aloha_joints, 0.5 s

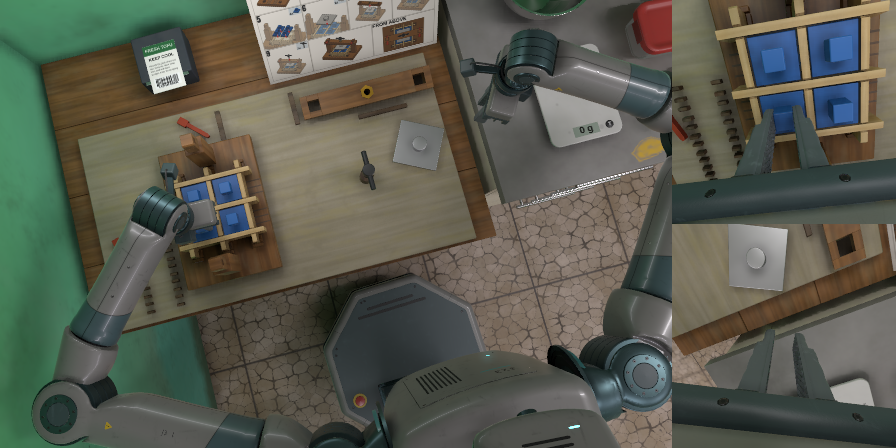R joints 86 44 -76 105 -90 101 3, 594 -241 165, 0 0 -100, 84 -53 0, 24. L joints 84 66 -84 111 88 -91 41, 542 405 103, 0 0 -100, -6 -100 0, 23. Torso joints 718. Base. Camera 358 157 1199, 9 -3 -100, -29 -96 0
[1.473, 1.150, -1.470, 1.932, 1.530, -1.592, 0.724, 0.18, 1.507, 0.770, -1.335, 1.834, -1.564, 1.763, 0.054, 0.19, 0.718, 0.000, 0.000, 0.000]

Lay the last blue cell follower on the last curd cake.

[1.468, 1.151, -1.471, 1.930, 1.527, -1.588, 0.729, 0.26, 1.507, 0.769, -1.335, 1.834, -1.564, 1.763, 0.053, 0.19, 0.718, 0.000, 0.000, 0.000]
